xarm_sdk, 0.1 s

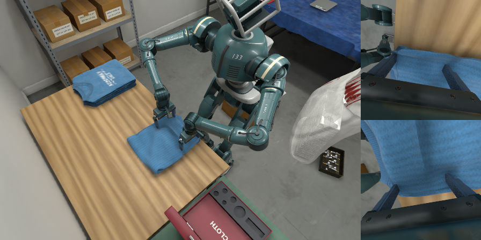R 424 -113 823, -3 5 -100, 100 0 -3, 110. L 414 82 822, -3 -5 -100, 100 1 -3, 109. Base. Camera 875 541 1871, -39 -46 -80, -76 65 0
right.set_servo_cartesian([424.1, -113.2, 823.4, -178.2, -2.9, 89.7])
right.set_gripper_position(849)
left.set_servo_cartesian([414.2, 82.5, 821.9, -178.5, 3.0, 90.7])
left.set_gripper_position(844)
base.move(0.0, 0.0, 0.0)

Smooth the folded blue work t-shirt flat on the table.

right.set_servo_cartesian([422.1, -114.1, 821.4, -178.0, -2.9, 89.7])
right.set_gripper_position(850)
left.set_servo_cartesian([412.0, 83.0, 820.8, -178.3, 3.0, 91.0])
left.set_gripper_position(846)
base.move(-0.1, 0.0, 0.0)
